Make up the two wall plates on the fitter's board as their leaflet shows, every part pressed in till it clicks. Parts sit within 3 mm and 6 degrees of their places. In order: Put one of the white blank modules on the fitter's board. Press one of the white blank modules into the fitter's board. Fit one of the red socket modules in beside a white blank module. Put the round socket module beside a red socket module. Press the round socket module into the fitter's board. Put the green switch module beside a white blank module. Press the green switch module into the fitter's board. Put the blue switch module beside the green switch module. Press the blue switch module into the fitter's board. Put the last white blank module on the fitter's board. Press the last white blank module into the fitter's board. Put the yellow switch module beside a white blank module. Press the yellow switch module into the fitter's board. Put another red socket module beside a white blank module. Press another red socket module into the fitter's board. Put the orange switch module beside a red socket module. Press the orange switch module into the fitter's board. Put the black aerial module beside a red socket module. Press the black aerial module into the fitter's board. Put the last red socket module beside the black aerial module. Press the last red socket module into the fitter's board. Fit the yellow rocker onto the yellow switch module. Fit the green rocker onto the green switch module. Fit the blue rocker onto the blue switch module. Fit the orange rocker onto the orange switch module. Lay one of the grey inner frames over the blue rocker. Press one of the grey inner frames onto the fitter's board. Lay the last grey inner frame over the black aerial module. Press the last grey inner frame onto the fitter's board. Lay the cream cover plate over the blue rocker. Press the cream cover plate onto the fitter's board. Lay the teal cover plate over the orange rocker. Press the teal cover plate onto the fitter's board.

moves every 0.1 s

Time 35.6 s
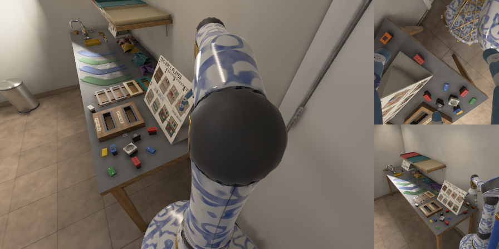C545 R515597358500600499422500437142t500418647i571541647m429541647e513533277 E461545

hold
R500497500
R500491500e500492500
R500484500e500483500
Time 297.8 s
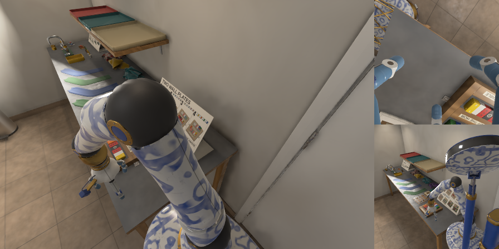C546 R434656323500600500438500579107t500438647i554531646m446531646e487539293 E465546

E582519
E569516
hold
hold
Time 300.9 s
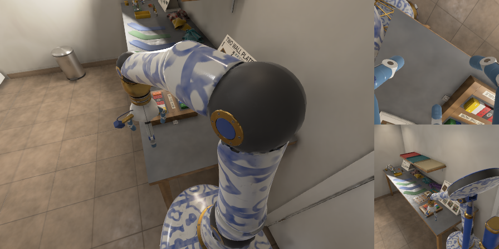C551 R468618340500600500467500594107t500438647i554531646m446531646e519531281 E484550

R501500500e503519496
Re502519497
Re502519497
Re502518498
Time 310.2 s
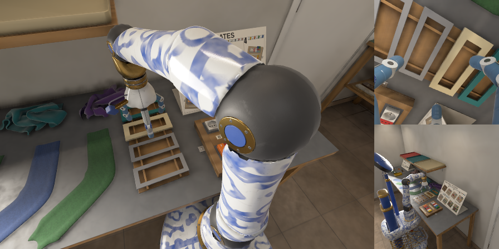C551 R467606339500600500466500594107t500438647i554531646m446531646e521532278 E484550

R493529486500498500500
R494533485
R495529488500499500500
R497522492500499501500
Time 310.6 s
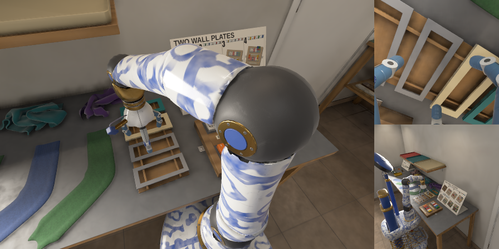C551 R465619333501600500464500593107t500438647i554531646m446531646e520532278 E484550

R499512496
R500503498
hold
hold
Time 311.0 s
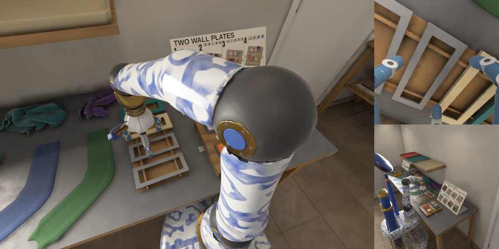C551 R465622332500600500464500593107t500438647i554531646m446531646e520532278 E484550

hold
hold
R499500500
hold
R499500500
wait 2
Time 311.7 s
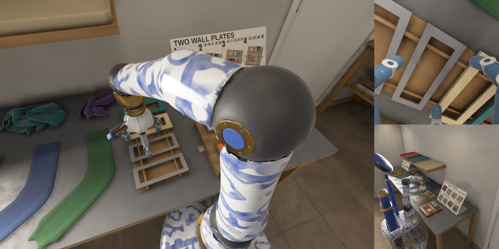C551 R464623332500600500464500593107t500438647i554531646m446531646e519532278 E484550

hold
R500509501
R501519501
R501519499
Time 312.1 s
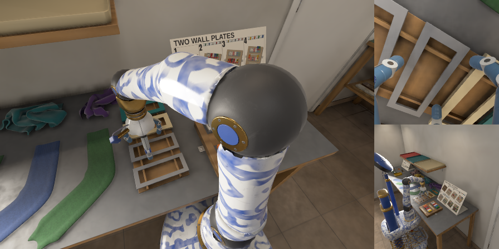C551 R464628332500600500464500593107t500438647i554531646m446531646e518532279 E484550

R501513498
R501507499
hold
hold
hold
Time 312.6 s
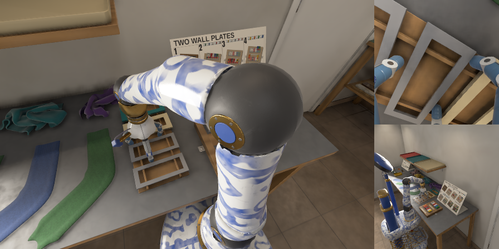C551 R465630331500600500464500593107t500438647i554531646m446531646e518533280 E484550

Rt500506500
hold
Rt500506500
Rt500506500
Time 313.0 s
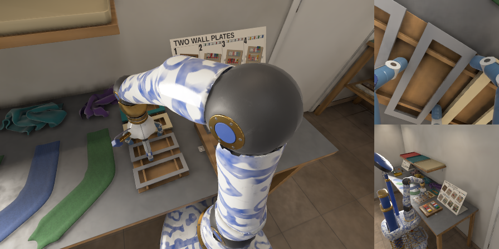C551 R465630331500600500464500593104t500444647i554531646m446531646e518533280 E484550

Rt500506500
Rt500506500
Rt500506500
Rt500506500
hold
Rt500506500
